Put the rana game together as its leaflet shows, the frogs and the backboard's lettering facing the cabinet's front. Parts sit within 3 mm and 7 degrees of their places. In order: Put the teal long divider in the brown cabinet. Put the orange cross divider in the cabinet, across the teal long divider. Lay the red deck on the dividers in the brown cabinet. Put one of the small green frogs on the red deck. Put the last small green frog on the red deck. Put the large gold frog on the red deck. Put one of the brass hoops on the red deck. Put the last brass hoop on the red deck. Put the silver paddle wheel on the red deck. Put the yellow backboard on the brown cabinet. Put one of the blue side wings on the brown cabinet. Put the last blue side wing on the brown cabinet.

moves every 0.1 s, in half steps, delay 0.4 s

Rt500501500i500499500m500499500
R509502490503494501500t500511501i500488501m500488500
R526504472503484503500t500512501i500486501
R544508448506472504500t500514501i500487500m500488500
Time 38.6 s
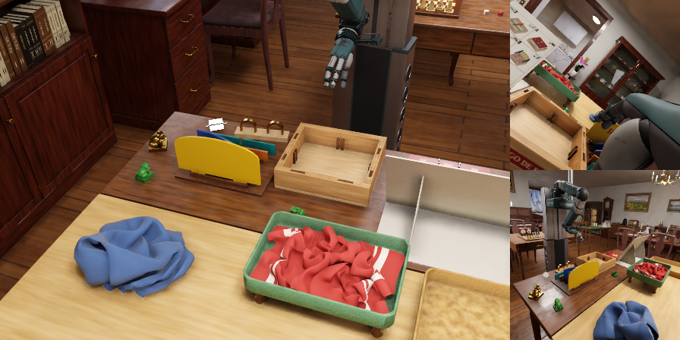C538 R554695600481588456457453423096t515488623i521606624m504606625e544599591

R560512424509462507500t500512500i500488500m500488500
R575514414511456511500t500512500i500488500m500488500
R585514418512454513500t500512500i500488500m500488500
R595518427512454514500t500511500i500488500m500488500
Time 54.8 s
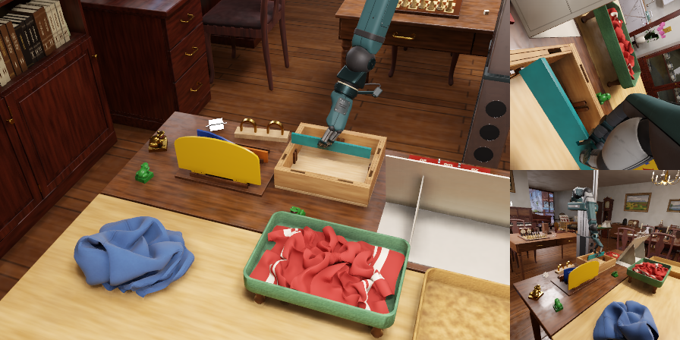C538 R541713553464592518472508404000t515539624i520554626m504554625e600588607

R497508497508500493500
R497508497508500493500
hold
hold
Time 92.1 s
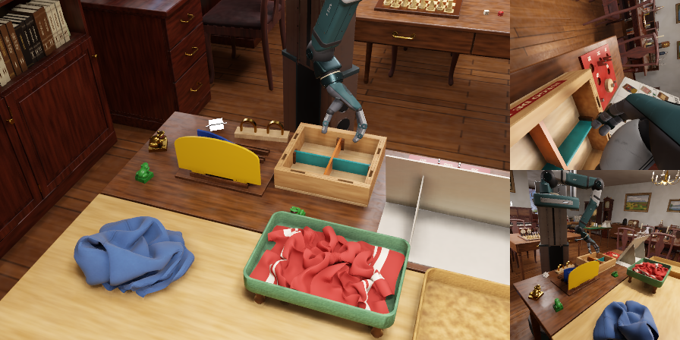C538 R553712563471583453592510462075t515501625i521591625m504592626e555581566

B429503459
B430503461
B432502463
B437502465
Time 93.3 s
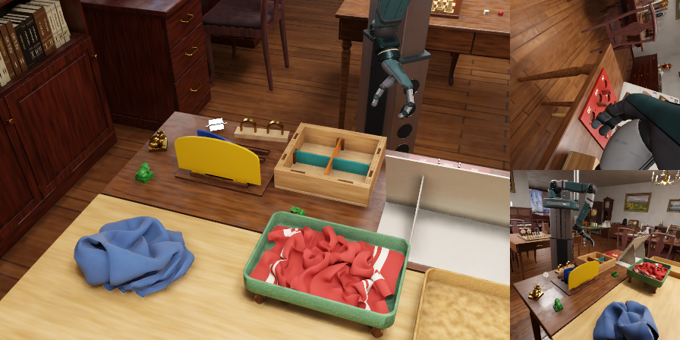C538 R593712592458583463577510437075t515501625i521591625m504592626e595581594

hold
hold
R508502477502506495500
R516504450504512488500
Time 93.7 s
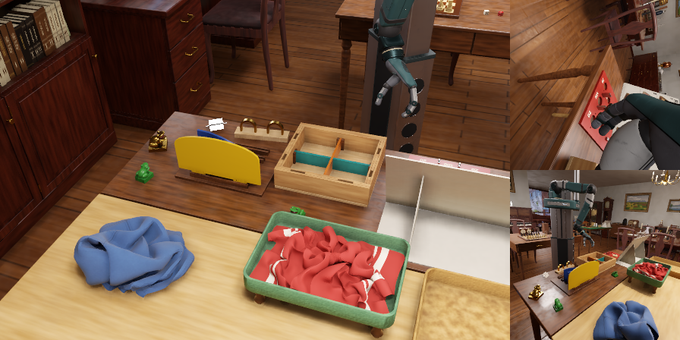C538 R594712593458583464576510436075t515501625i521591625m504592626e598581596

R525506419507520480500
R532510398510526477500
R534510382511530474500
R535510378510534472500
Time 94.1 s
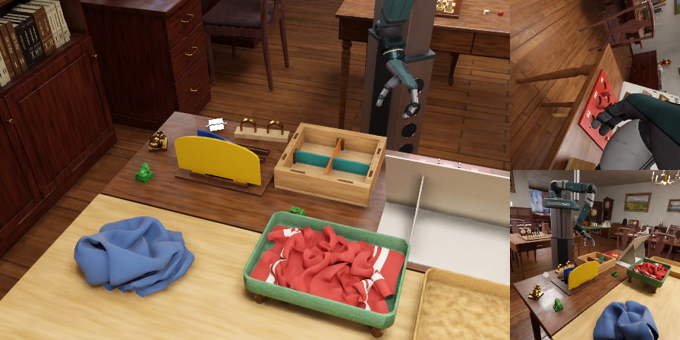C538 R595713590459584465575509434075t515501625i521591625m504592626e598581596

R535512378510534472500
R537514379510534472500
R538514381510534472500
R540512380510534472500
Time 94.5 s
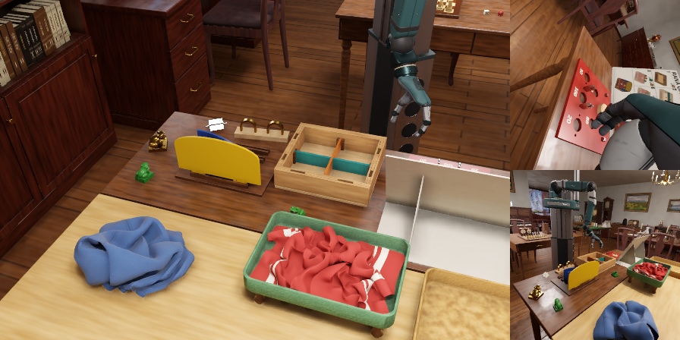C538 R602715569468592478562503421075t515501625i521591625m504592626e599576596

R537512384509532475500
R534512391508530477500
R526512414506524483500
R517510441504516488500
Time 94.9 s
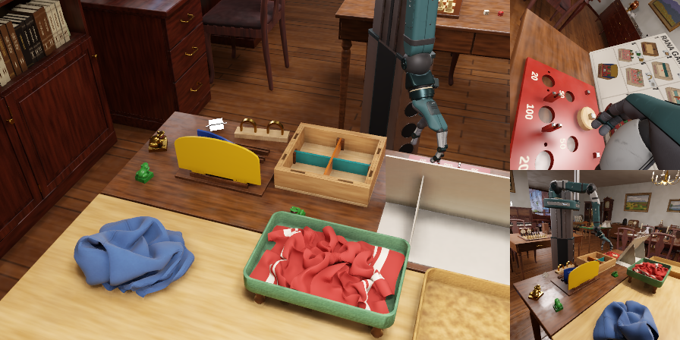C538 R609719544484598492540499408075t515501625i521591625m504592626e598580596

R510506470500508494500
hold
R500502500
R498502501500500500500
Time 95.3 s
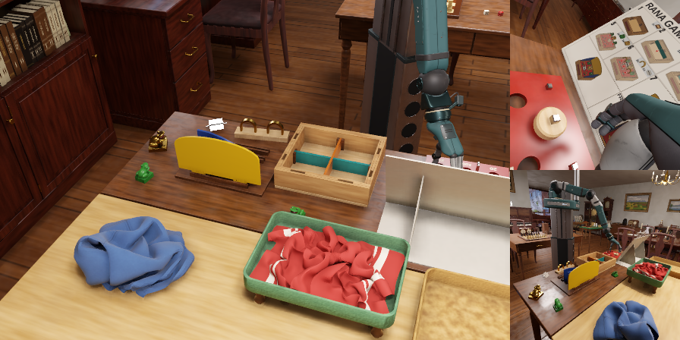C538 R616721524498600500522501402075t515501625i521591625m504592626e599592597

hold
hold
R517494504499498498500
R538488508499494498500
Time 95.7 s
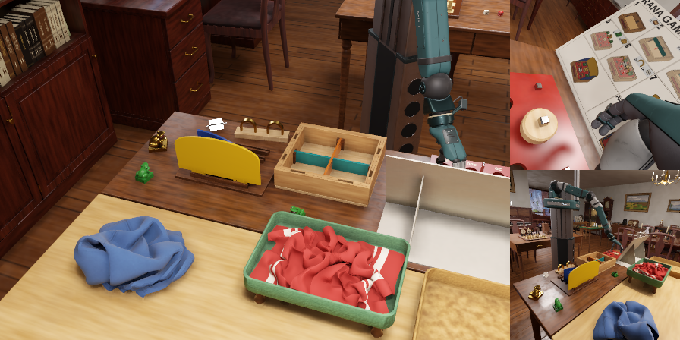C538 R617722521499600500519500402075t515501625i521591625m504592626e599596597

R561488508499492498500
R572494507499490498500
R563504507502490499500
R547512509502492499500
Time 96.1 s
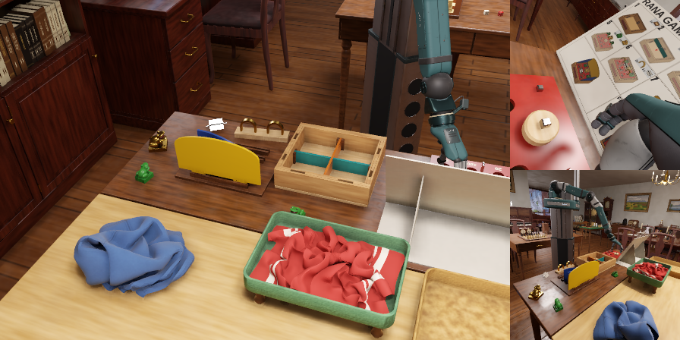C538 R619721522500600500520500402075t515501625i521591625m504592626e599596597

R528510506
hold
hold
hold
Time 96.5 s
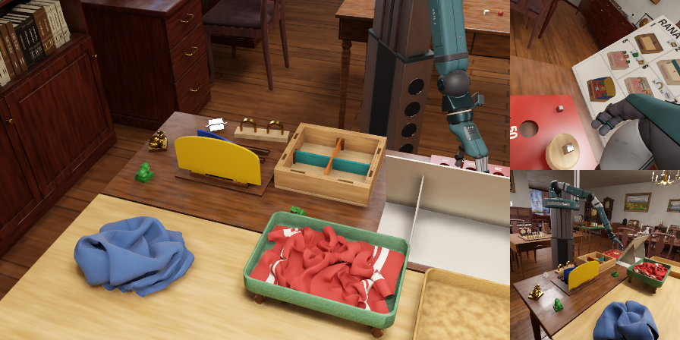C538 R631721523500600501526500404075t515501625i521591625m504592626e605596599

hold
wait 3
R502522495
R503546492
R502556495
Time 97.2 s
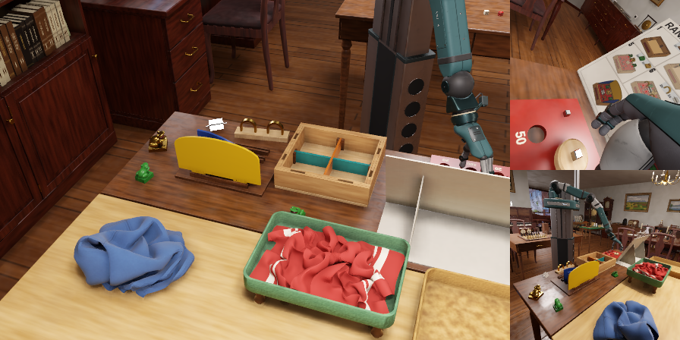C538 R634722524501600501527500404075t515501625i521591625m504592626e607598600

R502548499
R501530502497500499500
hold
hold
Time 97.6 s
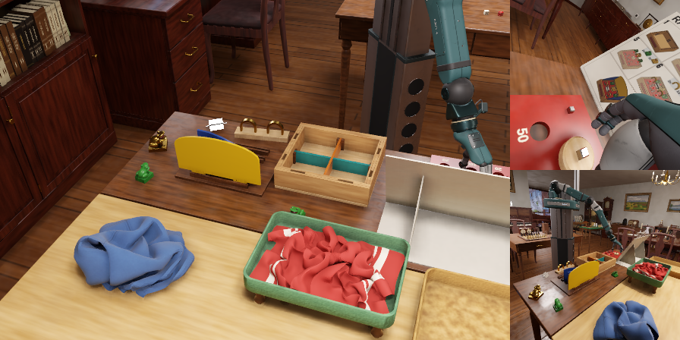C538 R634728523501600501527501404075t515501625i521591625m504592626e606604601

hold
Rt500504500i500495500m500495500
hold
Rt500504500i500495500m500495500
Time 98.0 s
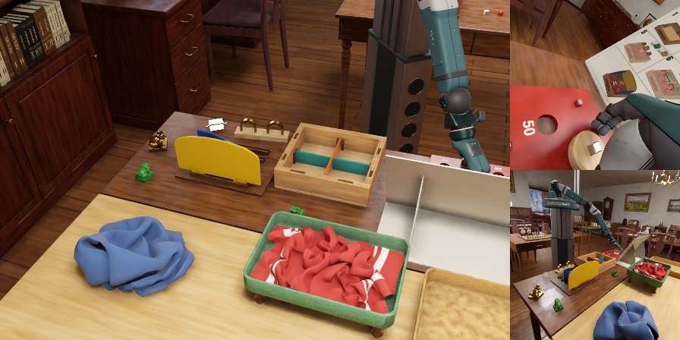C538 R635733523501600500527500404075t515501625i521591625m504592626e606614605

Rt500504500i500495500m500495500
Rt500504500i500495500m500495500
Rt500504500i500495500m500495500
Rt500504500i500495500m500495500
Rt500504500i500495500m500494500
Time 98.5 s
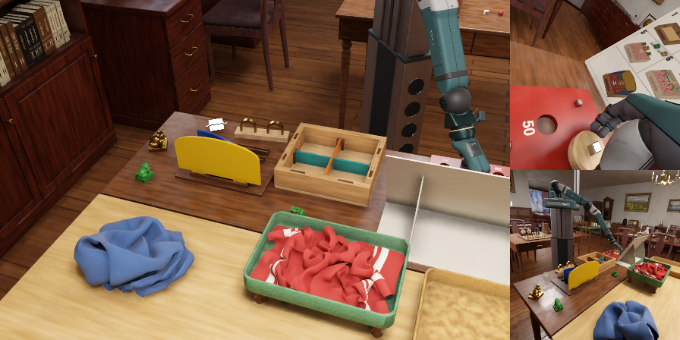C538 R635733523501600500527500404066t515505625i521586625m504586626e606614605

Rt500504500i500495500m500494500
Rt500504500i500495500m500494500
R498500501t500504500i500499500m500499500
Rt500501500i500499500m500499499
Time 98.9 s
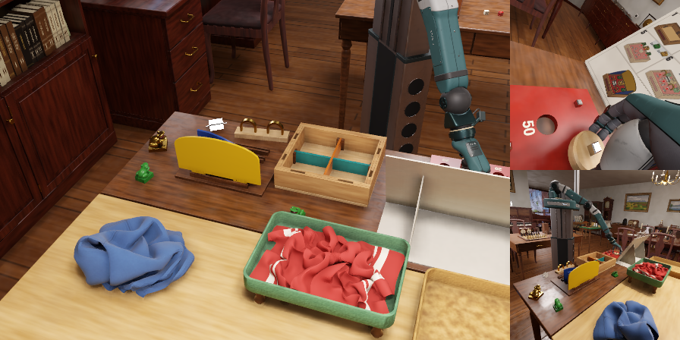C538 R635733523501600500527500404055t515510625i521579625m504580626e606614605

Rt500509499i500494499m500496499
Rt501517498i499488498m500493498
Rt501522496i499485497m500491498
Rt501522496
Rt501523496i499484497m500490498
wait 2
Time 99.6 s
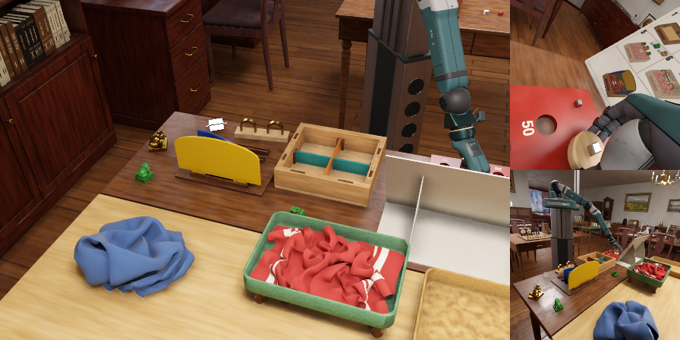C538 R634733523501600500527500404045t516515624i521575625m504574625e605614605

R501480502
R503462503
R504450498
R502454499
R500470500
R500488500
hold
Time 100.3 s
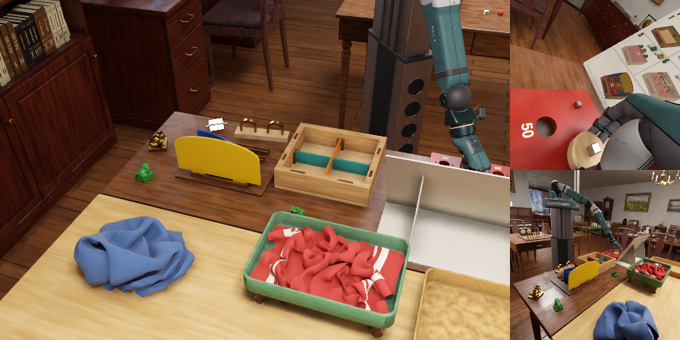C538 R635730523501600500527499404044t515514625i521574626m504574626e606608603

hold
R499488524
R494478550499500498500t500524495
R485464580496502495500
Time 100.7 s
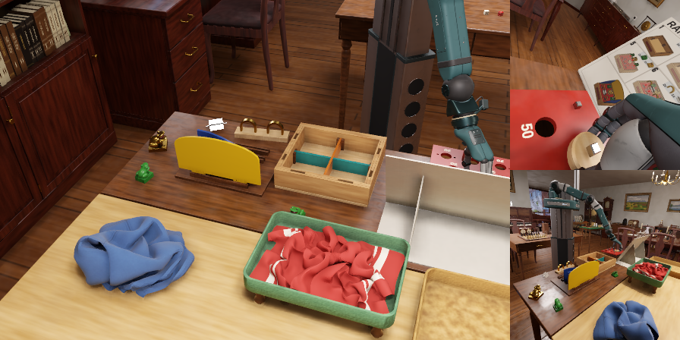C538 R635724523501600500527499404044t515514625i521574626m504574626e607601600

R476456600496502495500
R474448612496502495500
R476448616496502495500
R475450614496502495500
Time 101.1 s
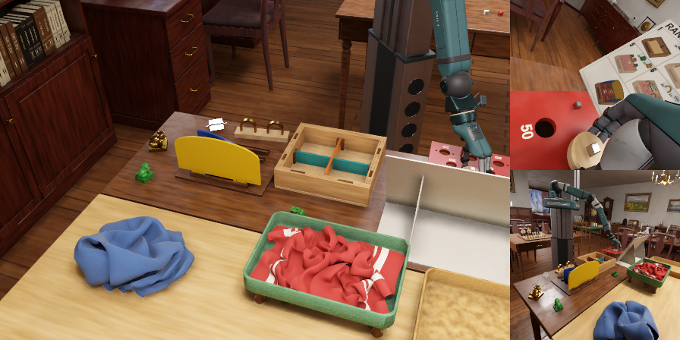C538 R634722527502600499528499404044t515514625i521574626m504574626e608595599

R476454607496502495500
R481466586496500495500
R489478563
R496490534
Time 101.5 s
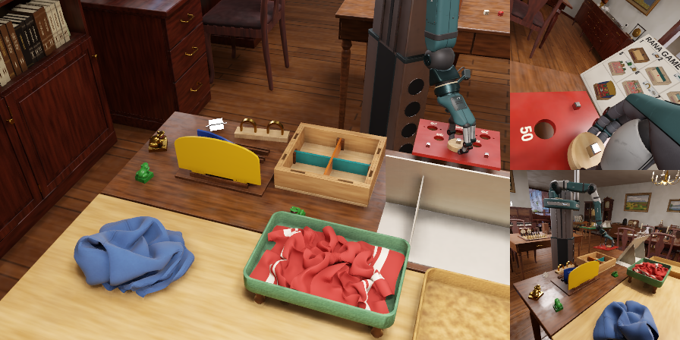C538 R629712548505600494526493404044t514514625i521574626m504574626e609576598

R501494513502500499500
hold
hold
hold
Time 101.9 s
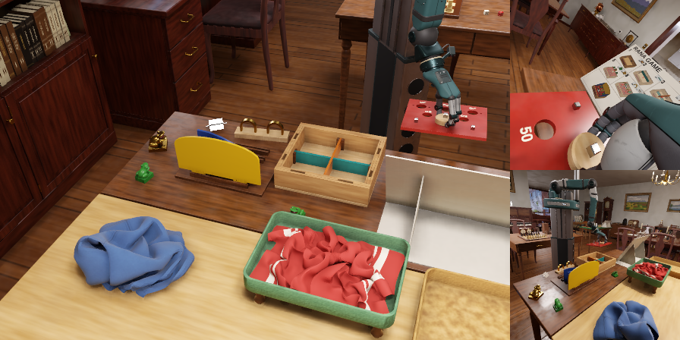C538 R625705566508599491525489404044t514514624i521573626m504574626e609568599

B505500501
B515500501
B528500500
B538500500
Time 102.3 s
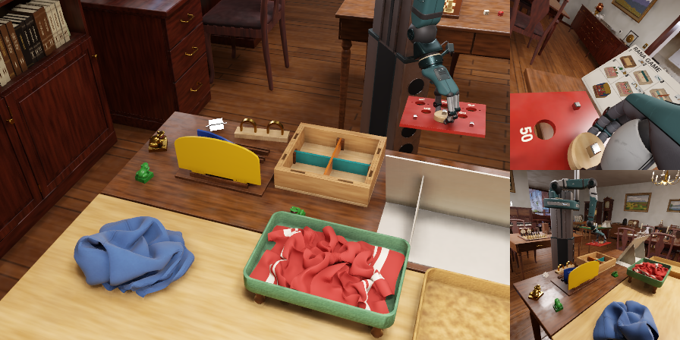C538 R625704568508599491525489404044t514514624i521573626m504574626e610567600

B548500501
R500500500 B556500501
B563500501
B566500501
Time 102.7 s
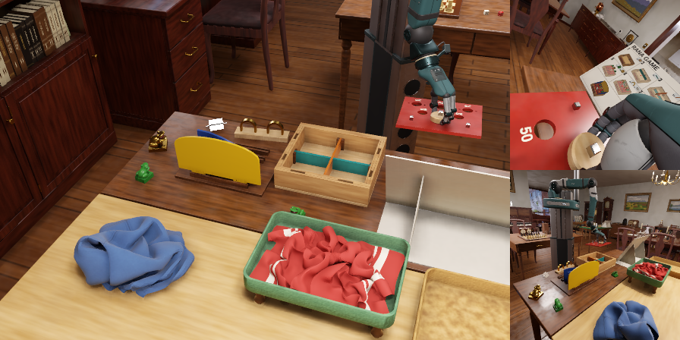C538 R620704566508599491525489404044t514514624i521573626m504574626e604567598

B569500501
B570500501
Rt503524495 B570500500
B566500500
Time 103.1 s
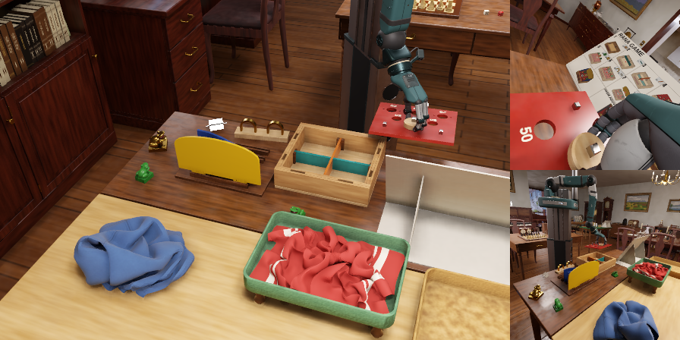C538 R599705560508599491525489404044t514514624i521573626m504574626e583567591

B560500500
B553500501
B544500501
B534500501
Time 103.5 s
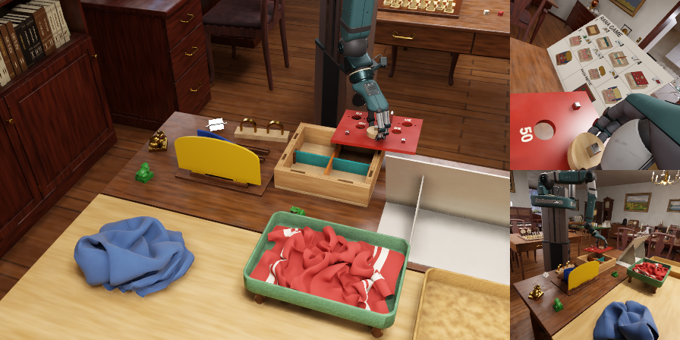C538 R572705551508599491525489404044t514514624i521573626m504574626e556567583

B523500500
B512500500
hold
hold
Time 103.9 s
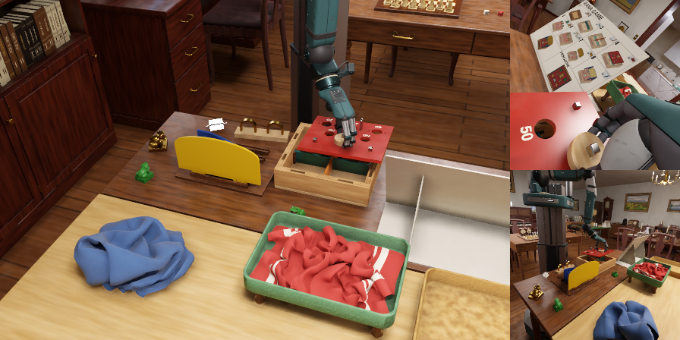C538 R550705544509599491525489404044t515514624i521573626m504574626e535567576

hold
hold
R490510497500500500500
R485522495499500503500
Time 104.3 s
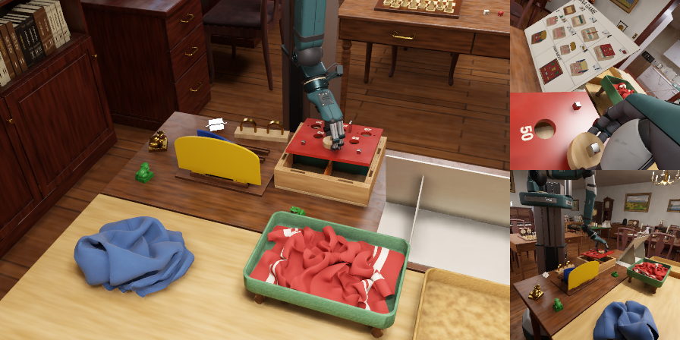C538 R544705542509599491526489404044t515514624i521573626m504574626e529567574

R488518496
hold
hold
hold
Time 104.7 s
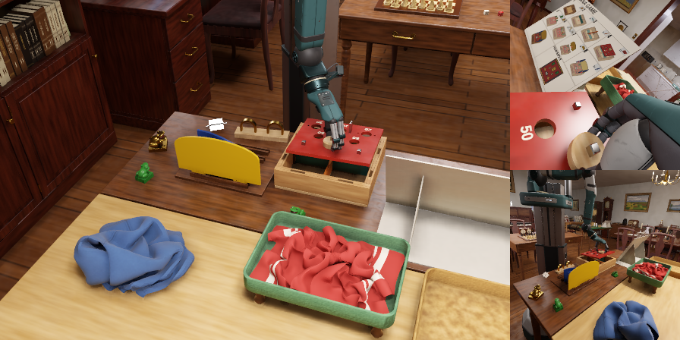C538 R544705542508599491525489404044t515514624i521573626m504573626e529568574

R503506501499500498500
R505514502t501524495m501492498
R505520502
R503518501
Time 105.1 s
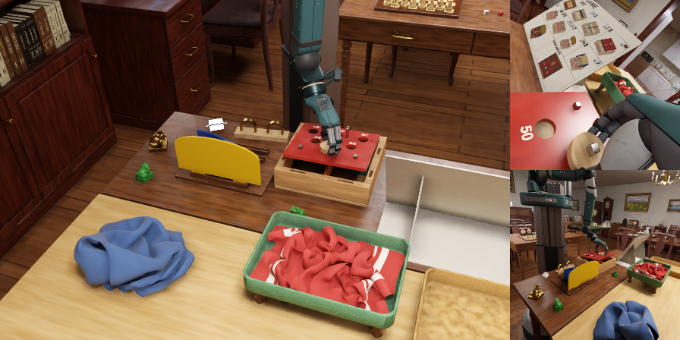C538 R542708542507599490525489404044t515514624i521573626m504573626e528571573

R497512510
R492506516502502499500
R494510511506502500500
R498518501512500502500
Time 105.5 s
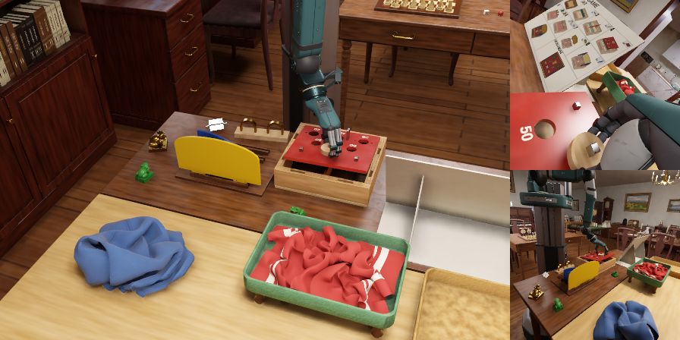C538 R543711542508599490525488404044t515514624i521573626m504574626e528574573

R500524496515500505500
R498522496515500505500
R499512498
hold
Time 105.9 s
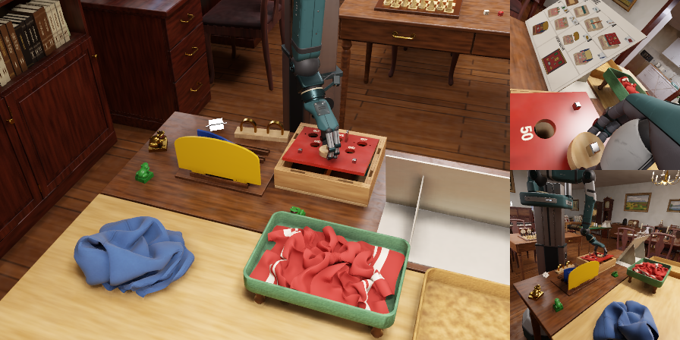C538 R542713543508599491524489404044t515515624i521574626m504574626e528576573

R498498501
hold
hold
R500500500
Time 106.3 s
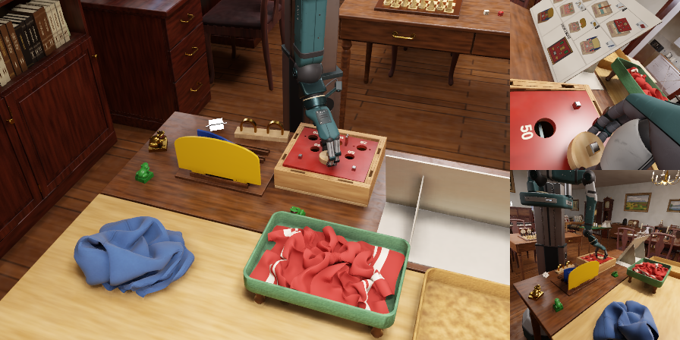C538 R542718543505600500524498403044t516515624i521574626m504574626e528577573

R500502500
R500504500
R501506502
R501508502t499523496
R500508500
R500504500
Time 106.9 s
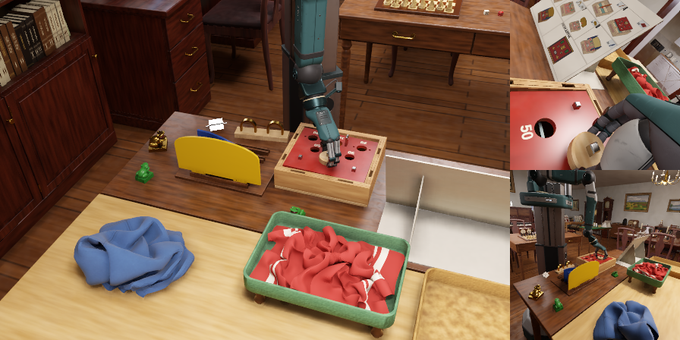C538 R542718543505600500524498403044t516515624i521574626m504574626e528578573

hold
hold
hold
R501500502t500518497i500488497m500493498
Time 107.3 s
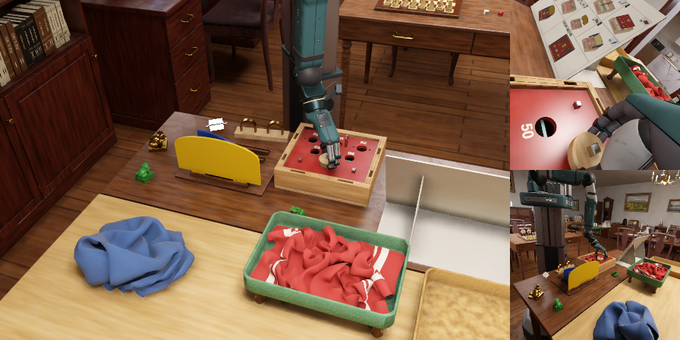C538 R542720543505600500524499403044t515515624i521574626m504574626e528580573

Rt500506499i500496499m500498499
Rt500499500i500501500m500501500
Rt500497500i500503500m500503500
Rt500495500i500505500m500505500
Rt500486499i500516499m500515499
Rt500491500i500513500
Rt500496500i500508500m500508500
Ri500501500
hold
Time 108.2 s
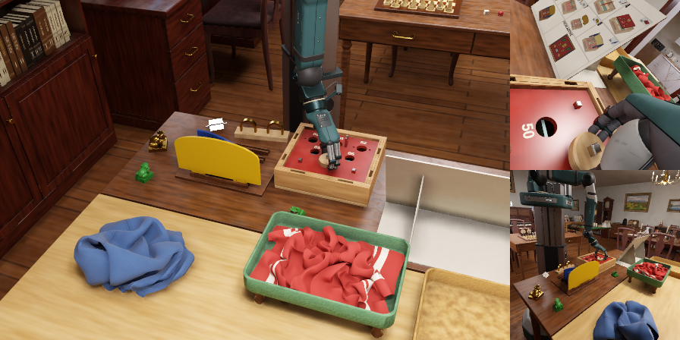C538 R542720543505600500524499403054t515510624i521579626m504579626e528580573

R500496500
R500492500
R500486500
R500468500
R500446500
